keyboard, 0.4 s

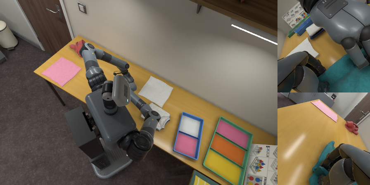R -31 1272 719, 0 100 1, -79 -1 61, 6, tips 16 37 122, 25 60 125, 6 60 124, -13 57 121. L 41 1272 816, 0 100 0, -79 1 61, 7, tips 18 -40 121, 25 -64 124, 6 -64 124, -14 -59 121. Base. Camera 2115, 10 86 50, 99 -11 0

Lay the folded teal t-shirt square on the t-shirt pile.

R> d1 r8 x6 L> d1 r8 s1 x7
